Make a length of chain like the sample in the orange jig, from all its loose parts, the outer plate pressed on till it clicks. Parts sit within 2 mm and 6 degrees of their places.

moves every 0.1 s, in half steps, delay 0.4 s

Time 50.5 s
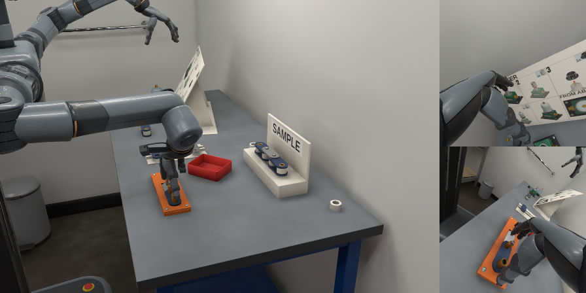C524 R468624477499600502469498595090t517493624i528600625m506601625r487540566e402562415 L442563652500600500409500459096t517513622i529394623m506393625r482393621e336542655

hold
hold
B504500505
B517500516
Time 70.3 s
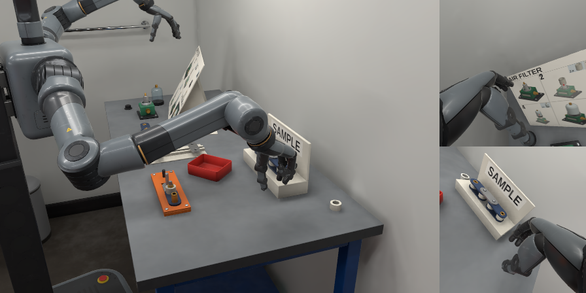C524 R538622466499600501583501555044t517517624i526577625m506577625r487540567e434592439 L443563673500600500415500447096t517513622i529394623m506393625r482393621e337542663

R602510508498532498500
R584520509498524498500
R552538507498514498500
R524540503498508498500
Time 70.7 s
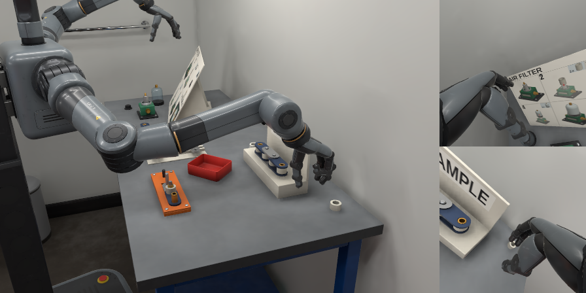C524 R561622467499600501594501534044t517517624i526577625m506577625r487540567e451587451 L443563673500600500415500447096t517513622i529394623m506393625r482393621e337542663

R508524500
hold
hold
hold
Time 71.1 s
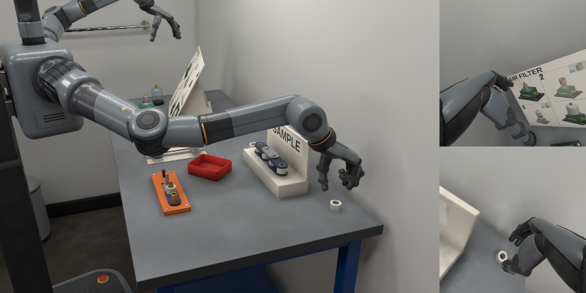C524 R573628468499600501598501522044t517517624i526577625m506577625r487540567e462586464 L443563674500600500415500447096t517513622i529394623m506393625r482393621e337542663

hold
R496522500
R492542498t500502500i500497500m500498500
R494548500t500506499i500497499r500500499
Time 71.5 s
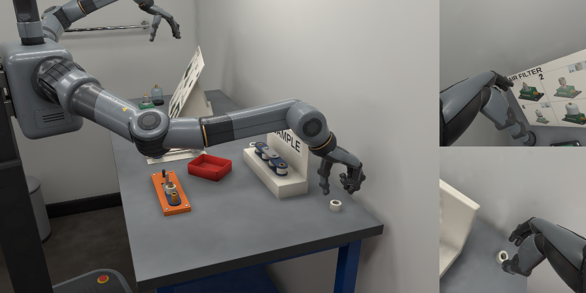C524 R573629468500600500598500522044t517517624i526577625m506577625r487540567e462587464 L443563673500600500415500447096t517513622i529394623m506393625r482393621e337542663

R500538500t500502500m500498500r500499500
R500522500r500500501
Rr500500501
R500500500
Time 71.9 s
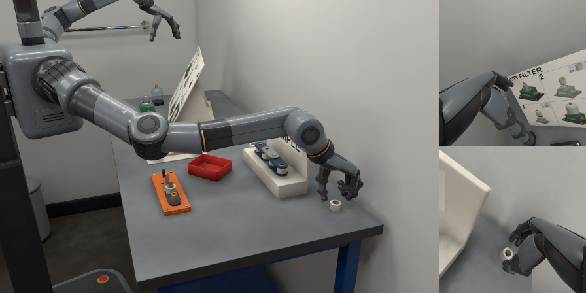C524 R572636468500600500598500522040t517519624i526575625m506576625r487540567e460590464 L443563673500600500415500447096t517513622i529394623m506393625r482393621e337542663

Rt500502500i500498501m500497500
Rt500508500i499493501m500491500
Rt500506500i499494500m500494500
Rt500506499i500498499m500498499r500500499
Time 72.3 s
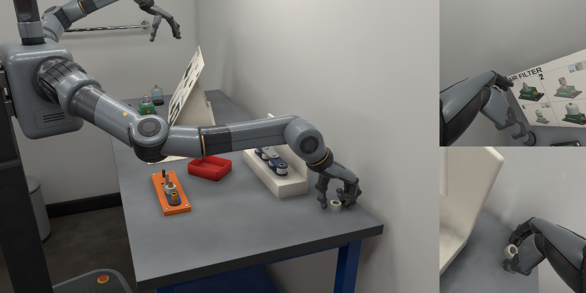C524 R572639468500600500598500522039t517519624i526574624m506575625r487540567e460591464 L443563673500600500415500447096t517513622i529394623m506393625r482393621e337542663

Rt500501500i500497500m500498500
Rt500503500i500496500m500495500
Rm500496500
Rt500501500i500496500m500499500
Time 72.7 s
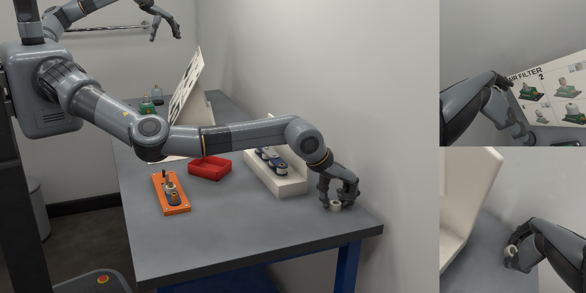C524 R573639468500600500598500522027t517525624i525568625m506568625r487540567e460591465 L443563673500600500415500447096t517513622i529394623m506393625r482393621e337542663

Rt500505499i500498499m500498499
Rt501511497i500495498m500495498r500500497
Rt501514496i500495498
Rt501510497i500496499r500500497
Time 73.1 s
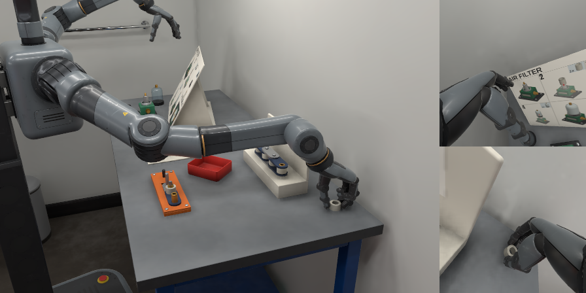C524 R573639468500600500598500522023t517526624i525565625m506566625r487540566e460591465 L443563673500600500415500447096t517513622i529394623m506393625r482393621e337542663

Ri500495499m500495498r500500497
Rt501509498r500500497
Rr500500497
R500496500
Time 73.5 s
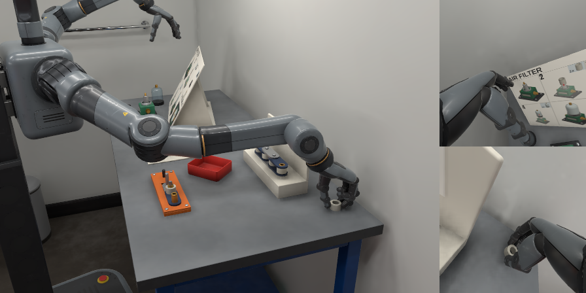C524 R573639468500600500598500522020t517528623i525565624m506566624r487540564e460591465 L443563673500600500415500447096t517513622i529394623m506393625r482393621e337542663

R500474500r500501497
R496450500500498500500
R476432501500490500500
R452430501500482500500t501510498r500501498
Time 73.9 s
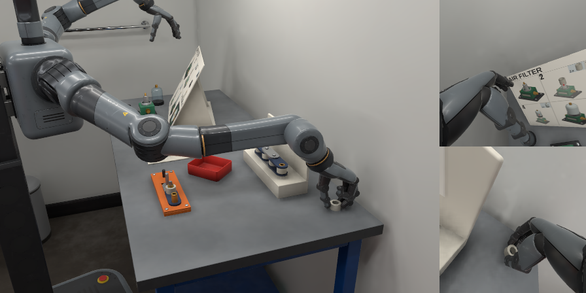C524 R573639468500600500598500522021t517528623i525565624m506565624r487540560e460591465 L443563673500600500415500447096t517513622i529394623m506393625r482393621e337542663

R428454504500474500500t501511498
R412482505500468500500t501512497i500494499m500494498r500501499
R406498505500466500500t502514496i499493498m500493498r500501500
R404502503500464500500
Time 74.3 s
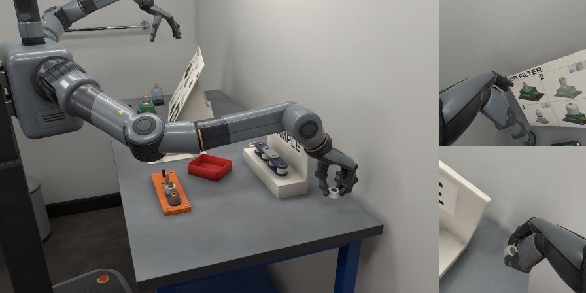C524 R568626468500600500596500529021t517528623i525565624m506565624r487541558e456588457 L443563673500600500415500447096t517513622i529394623m506393625r482393621e337542663

R404502505502464502500
R404500505502466502500
R404502503500466502500
R406502503500464502500
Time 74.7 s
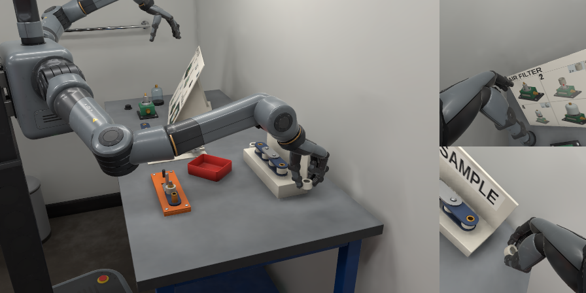C524 R548624469502600499586499551020t517528623i525565624m506565624r486543557e441590443 L443563673500600500415500447096t517513622i529394623m506393625r482393621e337542663

R406502503502464502500
R404502503502464502500
R404502503500464502500
R406502503500464502500e439508489
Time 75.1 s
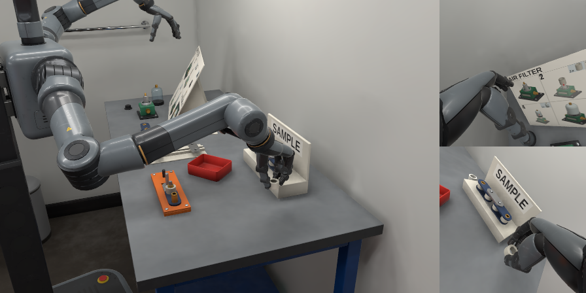C524 R528624470502600500570499571020t517528623i525565624m506565624r486543557e426594436 L443563673500600500415500447096t517513622i529394623m506393625r482393621e337542663

R406502505502466502500e438506491
R404502503502466502500
R404502503500464500500
R406502503500464500500
